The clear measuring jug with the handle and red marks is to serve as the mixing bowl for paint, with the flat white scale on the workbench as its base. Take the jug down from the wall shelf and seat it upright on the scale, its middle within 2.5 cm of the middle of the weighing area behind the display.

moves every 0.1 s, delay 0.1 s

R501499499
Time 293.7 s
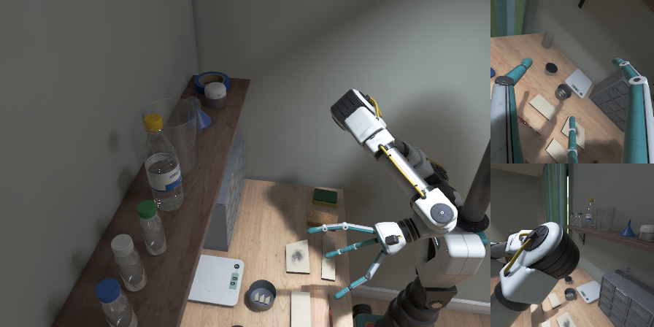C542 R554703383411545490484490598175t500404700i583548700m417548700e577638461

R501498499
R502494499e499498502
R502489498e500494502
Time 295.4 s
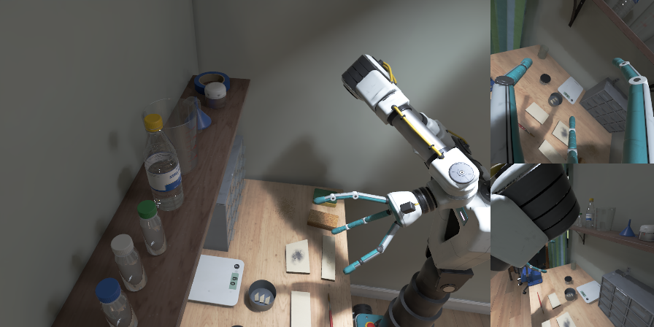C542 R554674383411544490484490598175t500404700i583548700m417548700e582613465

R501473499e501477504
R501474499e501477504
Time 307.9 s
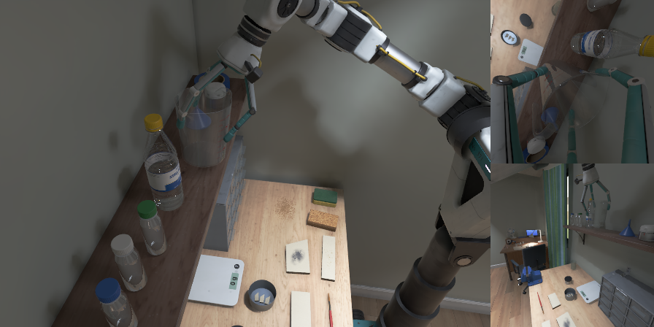C542 R480609406450586489415453522117t500437699i550531700m436535699e566584477

R567505495502497497500t498516500
R564513494502497497500t498515500e512500525
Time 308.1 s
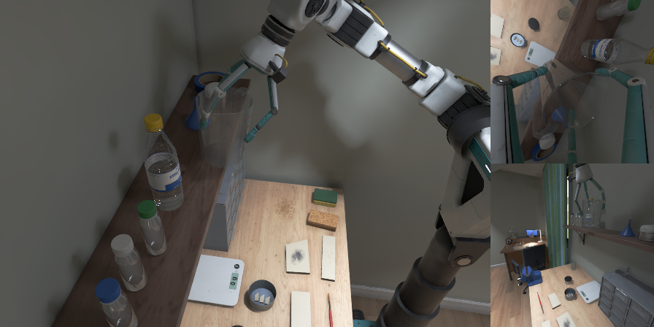C542 R494609405450586489414453520117t500437699i550532700m436535699e570583484

R557527492502496497500t498515500e509505523
R548539491502496497500t498515500
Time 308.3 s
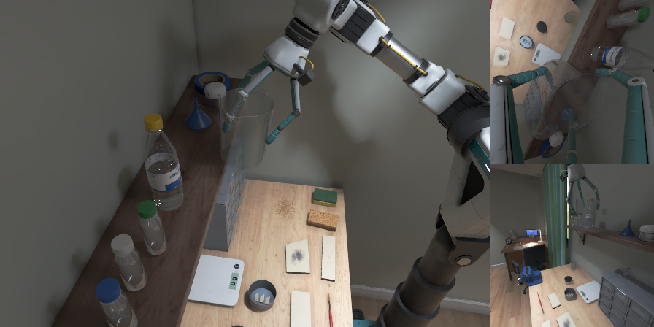C542 R502611405451587489413454519117t500437699i550532700m436535699e571583486

R536551490502496497500t498515500
R525558489502496497500t498515500
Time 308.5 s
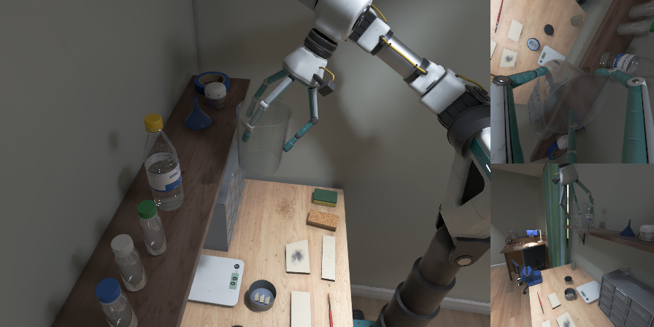C542 R511617404452587489413454516117t500437699i550532700m436535699e572584490

R514562489502496498500t498515500
R507563489t498515500
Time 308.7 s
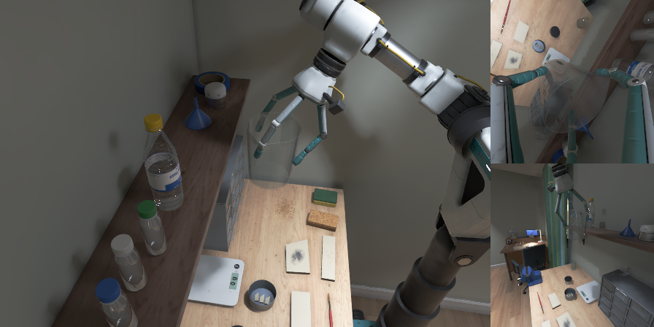C542 R516627402454588489412455514117t500437699i550532700m436535699e571588492

R502564489501497499500t498515500
R500564490t498515500
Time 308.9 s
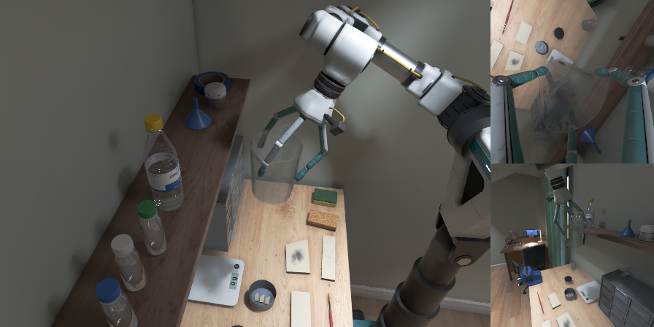C542 R517641400455588489411456511117t500437699i550532700m436535699e568595493

R499564490501498499500t498515500
R499564491501498499500t498515500e490529500
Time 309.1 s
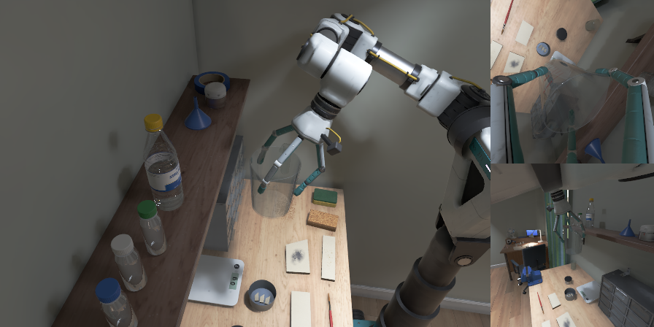C542 R517650399455589488411456510117t500437699i550532700m436535699e567598493

R499564492t498515500e491530501
R500564493t498515500e492531501
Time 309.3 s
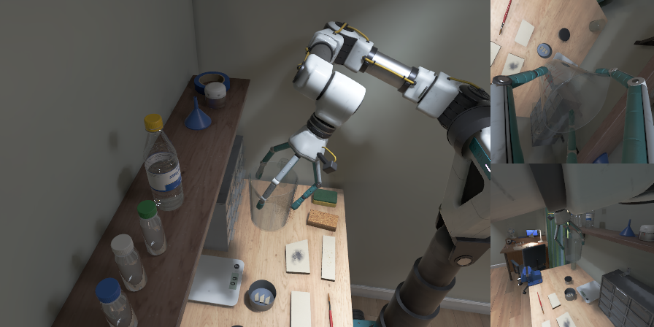C542 R517661398456589488410457509117t500437699i550532700m436535699e565603492

R500565495500499500500t498515500e493532501
R500565496t498515500
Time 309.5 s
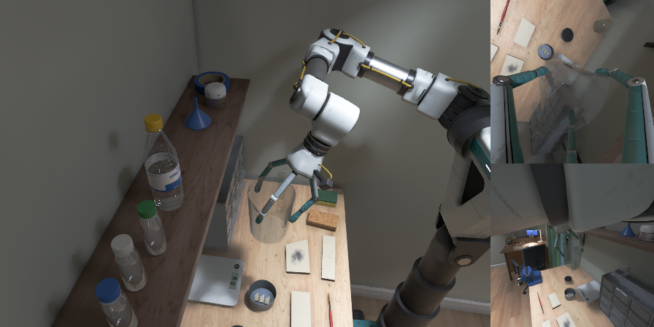C542 R516672397456589488410457508117t500437699i550532700m436535699e563608492

R499565498500500500500t498515500
R498564499500501500500t498515500
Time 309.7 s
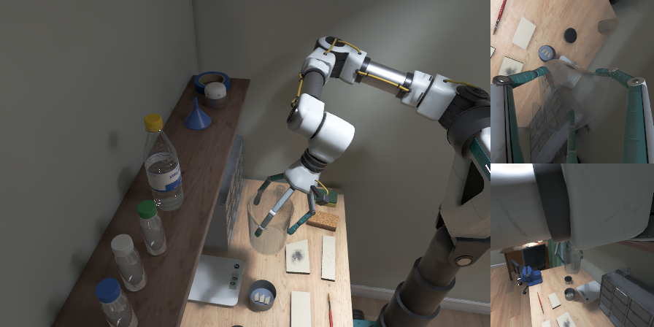C542 R516687396456589488410457508117t500437699i550532700m436535699e561616491

R492563501500502500500t498515500
R484561502t498515500i488498500
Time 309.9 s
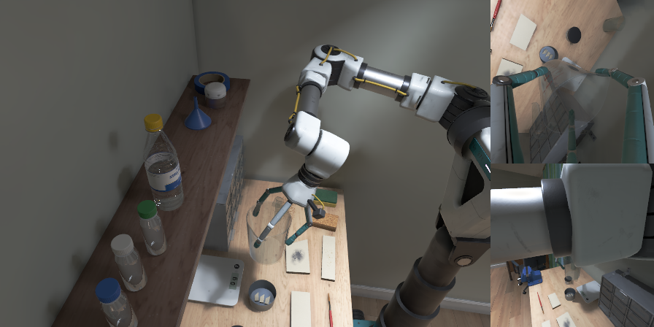C542 R515696396456589488410457508117t500437699i550532700m436535699e561619491

R474557503500502500500t498515500
R466553504500502500500t498515500
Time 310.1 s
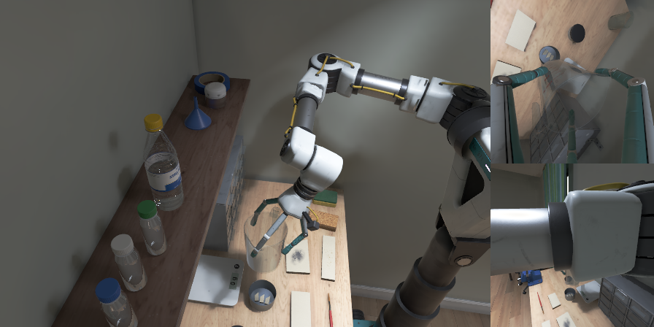C542 R513707396456589489410457510117t500437699i550532700m436535699e560625490

R459548505500503500500t498515500
R454544505t498515500
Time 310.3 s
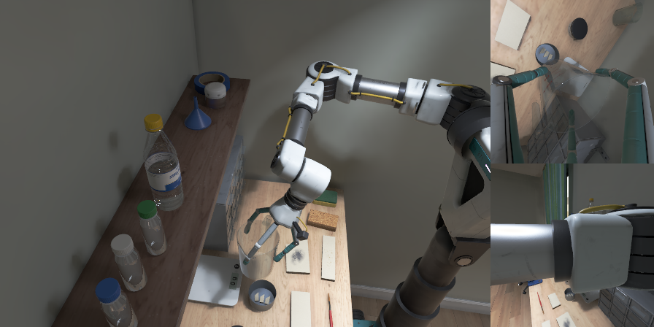C542 R505719397457589490410458511117t500437699i550532700m436535699e559634488

R451540505500502501500t498515500
R448537506500502501500t498515500m526481500
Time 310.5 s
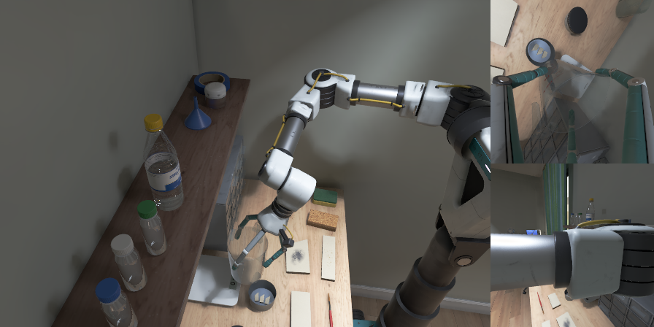C542 R499725398457590490410458512117t500437699i550532700m436535699e558636486

R447532506t498515500
R447528506t498515500
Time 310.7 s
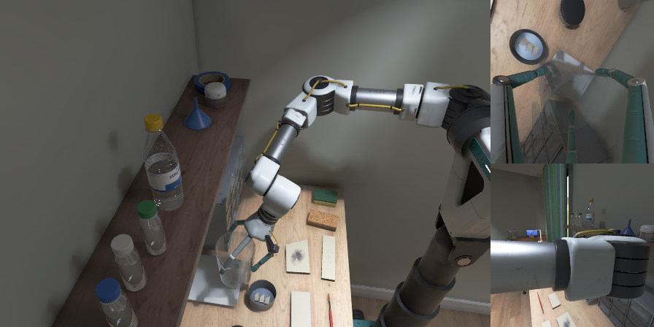C542 R490732399456590491410458513117t500437699i550532700m436535699e558640483

R451521506t498515500i489498500m526481501
R456515506t498515500
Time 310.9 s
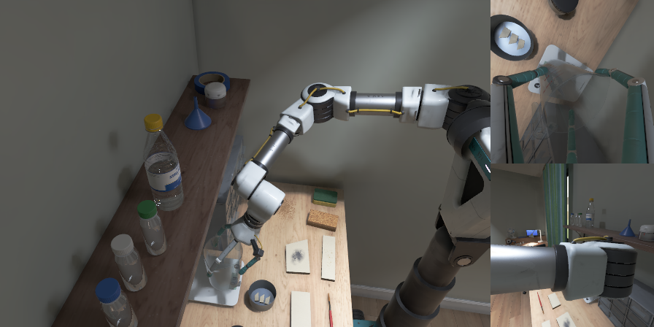C542 R478738401457590491410458514117t500437699i550532700m436535699e556646477

R465508504t498515500
R473503503t498515500
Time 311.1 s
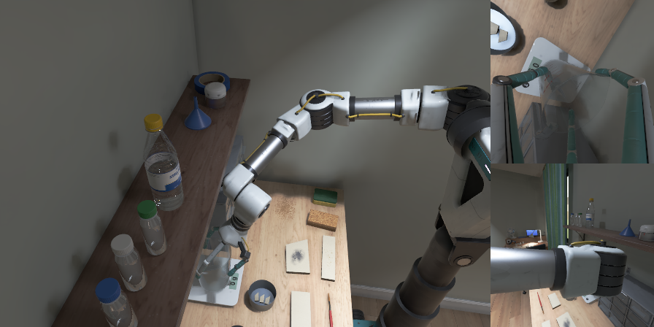C542 R472741402457590491410458514117t500437699i550532700m436535699e556647475

R484500501t498515500
Rt498515500
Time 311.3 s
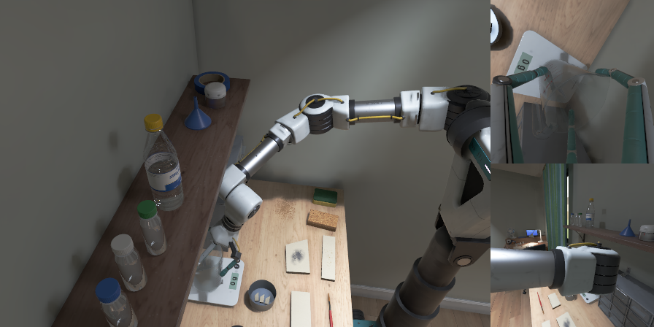C542 R467742403456589491410458514117t500437699i550532700m436535699e555649472

Rt498515500
Rt498515500
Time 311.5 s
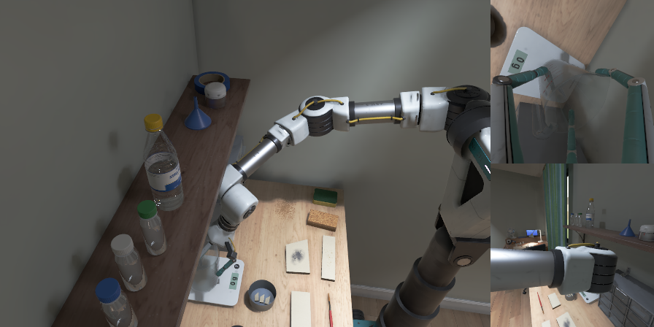C542 R465742403456589491411458514117t500437699i550532700m436535699e555649471

R501498499t498515500
Rt498515500
R501499499t498515500m527481501
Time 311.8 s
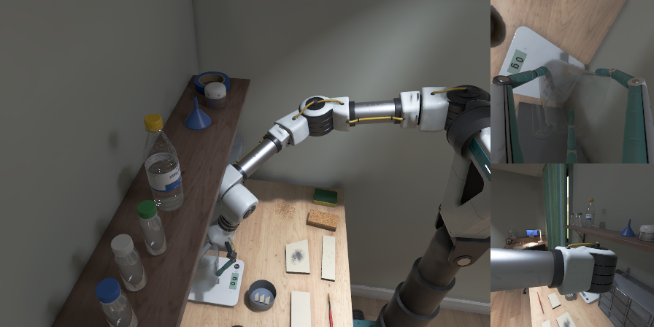C542 R465742403456589491411457514117t500437699i550532700m436535699e555649471

R501501499t498515500
R501503499t498515500
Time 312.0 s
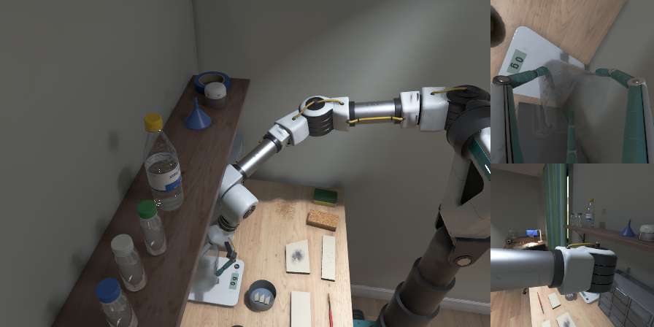C542 R465742403456589491411457514117t500437699i550532700m436535699e555649471

R501504499t498515500
R501504499t498515500
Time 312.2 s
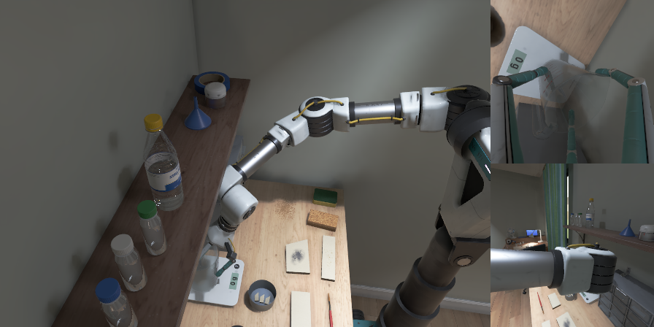C542 R465743403456589491411457514117t500437699i550532700m436535699e555650471

R502504499t498515500
R502505499t498515500
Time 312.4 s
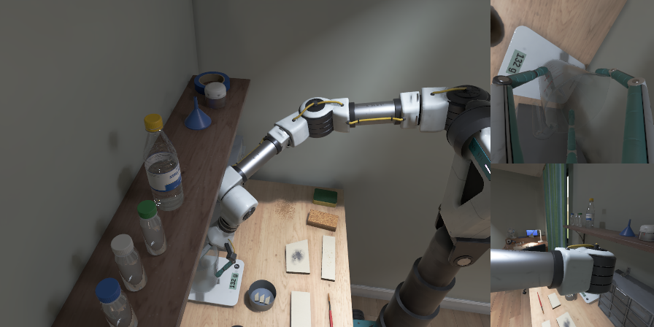C542 R465744403456589491411457514117t500437699i550532700m436535699e555650471

R501498499t498515500i488498500
Rt498514500
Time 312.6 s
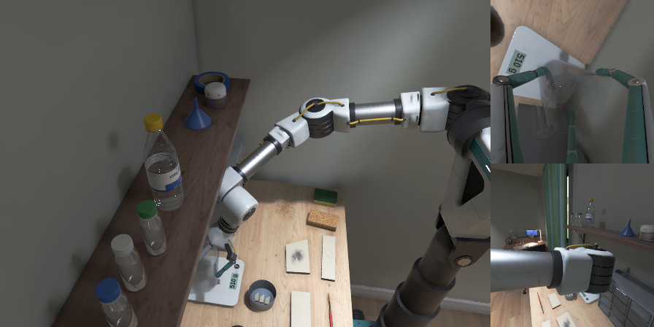C542 R465744403456589491411457514117t500438699i551533699m436536699e555650470

Rt498514500
Rt498514500
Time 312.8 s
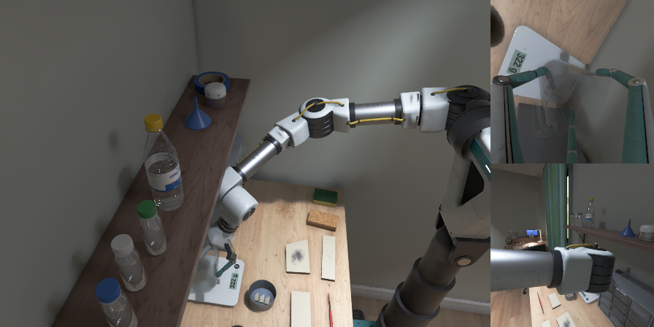C542 R465744403456589491411457514117t500438699i550533699m436536699e555650470

Rt498514500
Rt498514500
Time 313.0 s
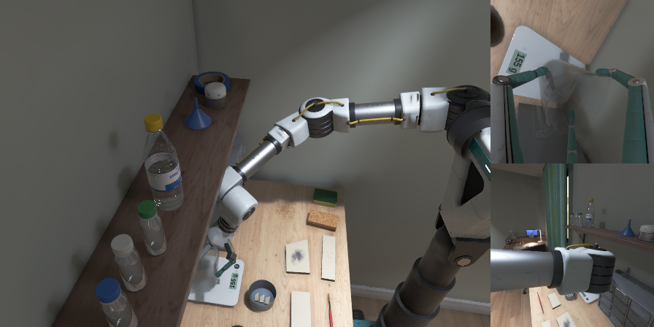C542 R465744403456589491411457514117t500438699i550533699m436536699e555650470

Rt499509500i493498500m516488501
Rt500501500i499500500m503498500
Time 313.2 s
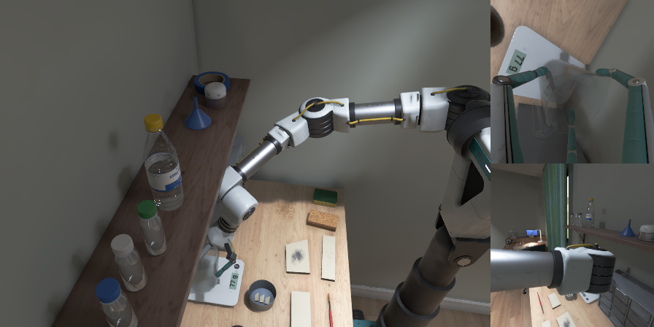C542 R465744403456589491411457514117t500438699i550533699m436536699e555650471

Rt500499500i501501500m499500500
R502499499t500499500i501501500m499500500
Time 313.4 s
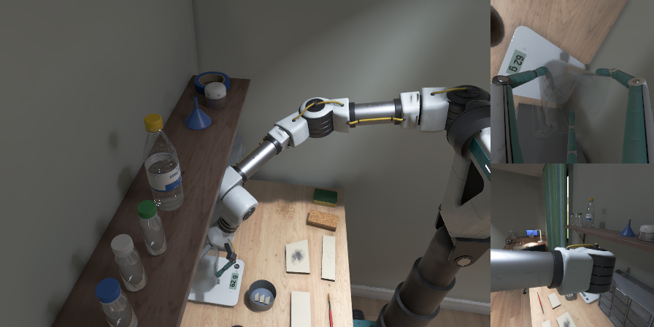C542 R465743403456589491411457514120t500436699i551533699m435537699e555650471

Rt500498500i502501500m499501500
Rt500498500i502502500m499501500
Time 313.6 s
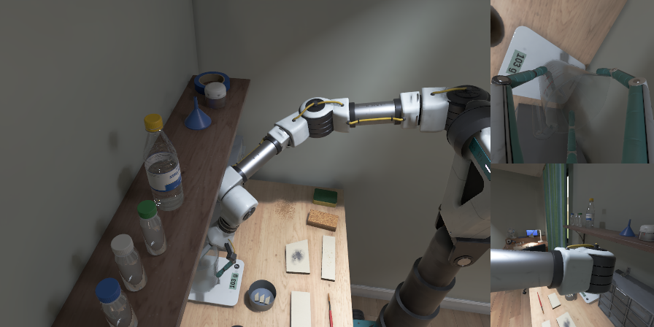C542 R465743403456589491411457514122t500436699i552533699m434537699e555650471

Rt500491500i510505500m495503501
Rt500487500i515507500m491506501
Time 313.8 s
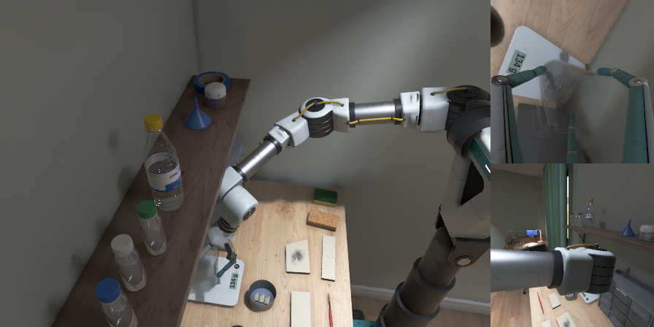C542 R465744403456589491411457514125t500434699i554535700m433538699e555650471

Rt500484501i517507500m488507501
Rt500484500i515507500m489507500
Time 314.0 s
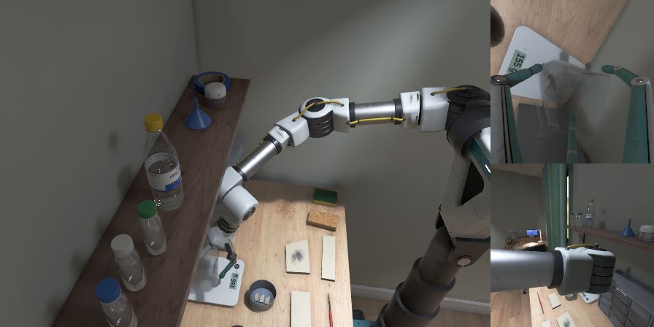C542 R465744403456589491411457514146t500423699i565540700m425543700e555650471

Rt500490500i510504500
Rm498501500
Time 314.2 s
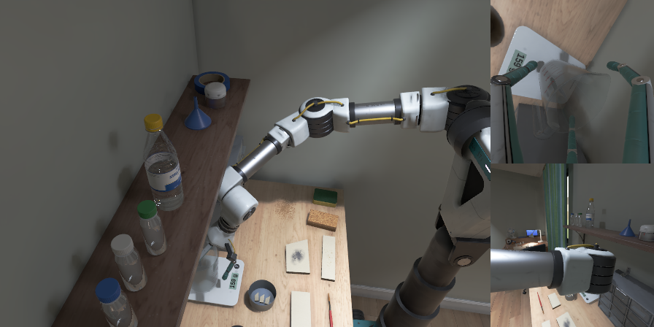C542 R465744403456589491411457514167t500412699i575545700m417547700e555650471

R502496499500500501500t500496500i504502500m500501500
R504490499500500503500t500493500i506503500
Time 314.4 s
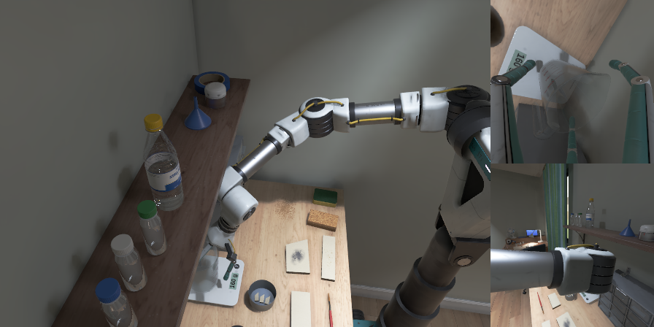C542 R465744403456589491411457514171t500410699i578545700m417548699e555650471

R509484501499500505500
R517479502499500506500
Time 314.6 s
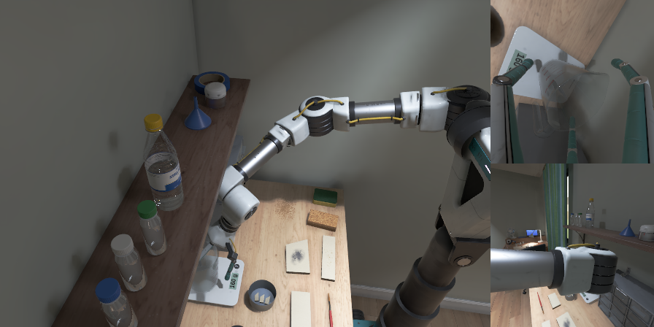C542 R465742403454588491412455514175t500404699i583548700m417549699e555649472

R526476504498500507500
R536476506499500506500
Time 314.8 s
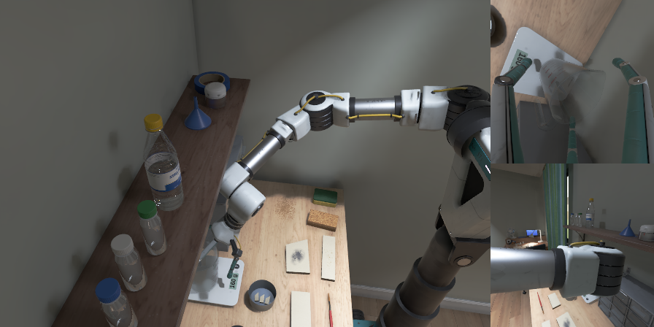C542 R469737404450586490414451515175t500403699i584548700m417549699e557646478

R544476508499500505500
R551478508
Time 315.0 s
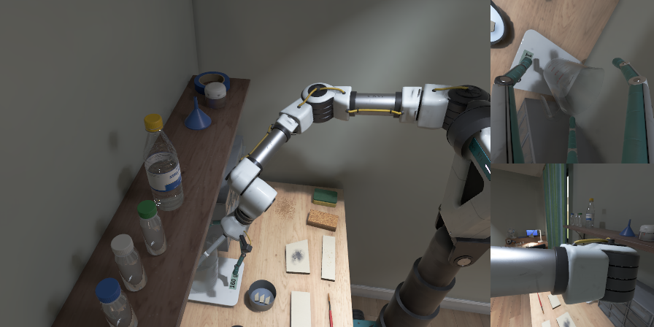C542 R474734405447584489415449515175t500403699i584548700m417549699e557644482

R553479509
R553483508
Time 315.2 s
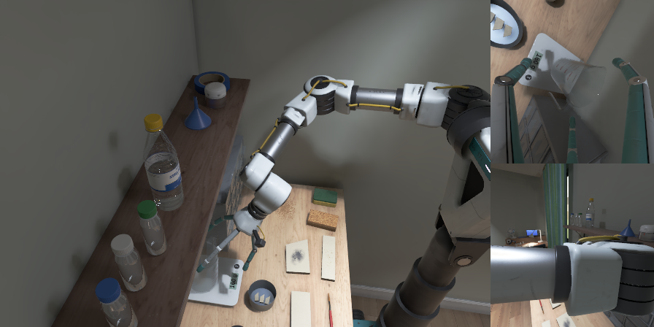C542 R482730406446583488416447515175t500403699i584548700m417549699e560641488

R548486508
R542489506
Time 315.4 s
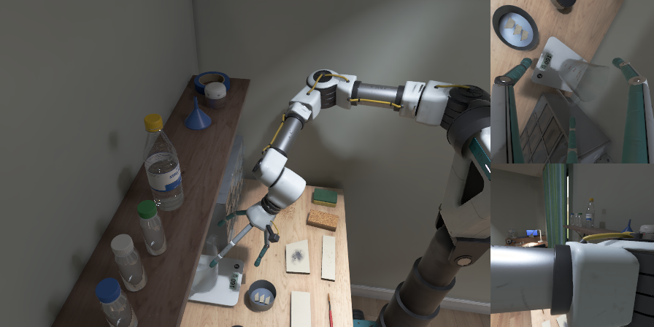C542 R491727408445583488416447515175t500403699i584548700m417549699e562639493

R532492505
R520495503
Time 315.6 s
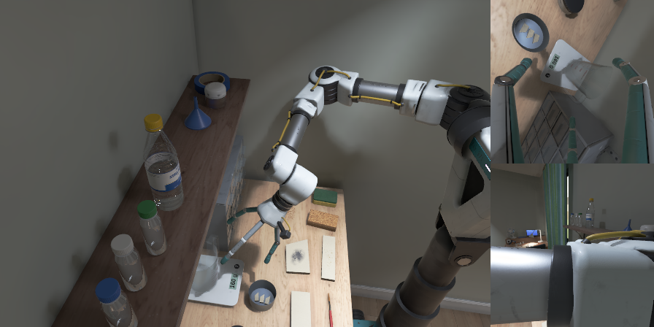C542 R499725410446583488416447515175t500403699i584548700m417549699e565637498

R509497500
hold
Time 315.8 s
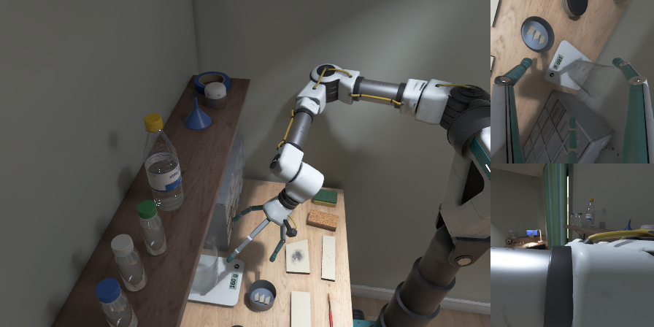C542 R501725410446583488416447515175t500403699i584548700m417549699e565637499

hold
hold
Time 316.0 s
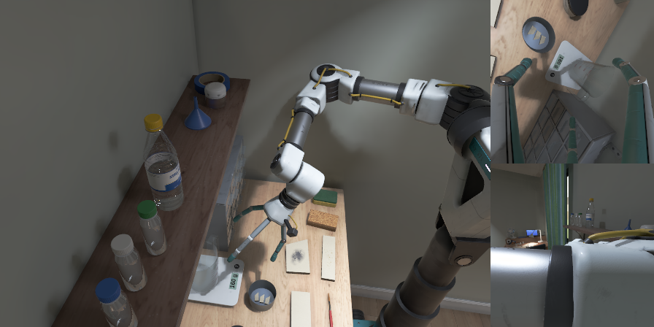C542 R502725410446583489416448515175t500403699i584548700m417549699e565637499

R501499499500500501500
hold
hold
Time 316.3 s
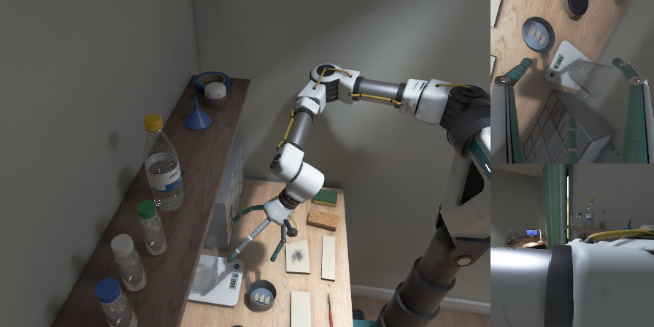C542 R501725410446583489416447515175t500403699i584548700m417549699e565637499

hold
hold
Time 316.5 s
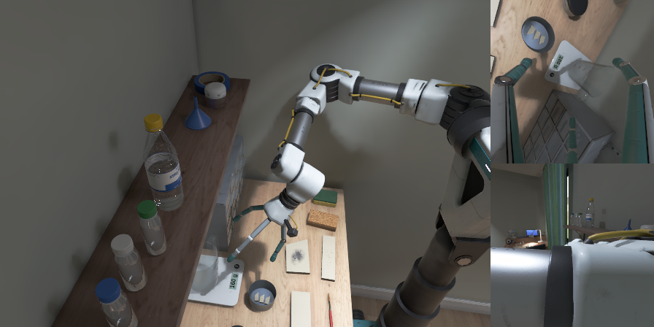C542 R501725410445583489417447515175t500403699i584548700m417549699e565637499

hold
hold
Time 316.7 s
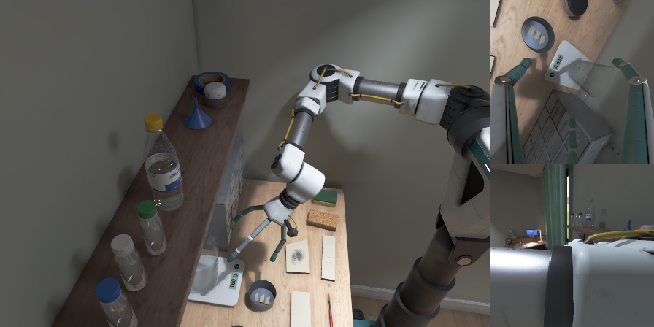C542 R501725410445583489417447515175t500403699i584548700m417549699e565637499

hold
hold
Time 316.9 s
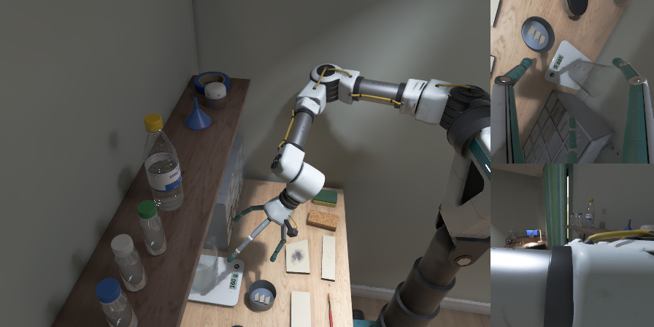C542 R501725410445583489416447515175t500403699i584548700m417549699e565637499

hold
hold
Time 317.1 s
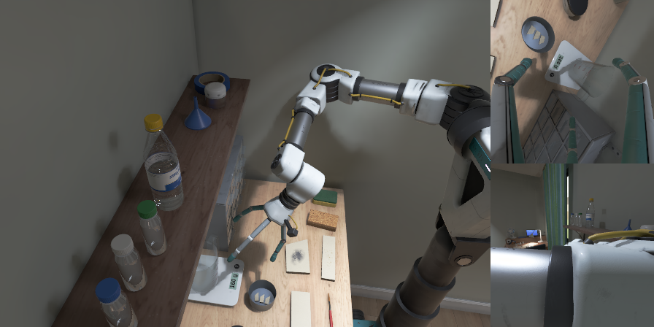C542 R501725410445583489416447515175t500403699i584548700m417549699e565637499

done
